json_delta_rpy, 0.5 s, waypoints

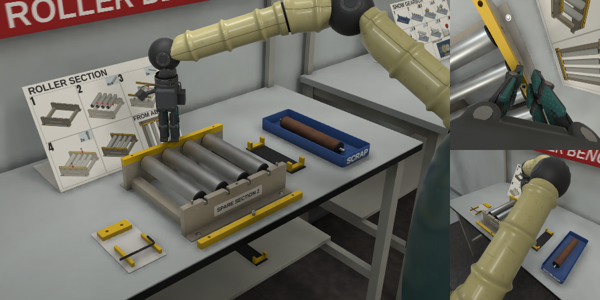R 904 5 119, 0 0 -100, 60 -80 0, 18. Camera -59 959 783, 55 -69 -47, -78 -62 -1

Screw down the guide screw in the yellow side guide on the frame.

{"arm": {"position": {"x": -12.4, "y": 3.5, "z": -0.6}, "rotation": {"roll": 0.1, "pitch": -0.1, "yaw": 64.1}}}
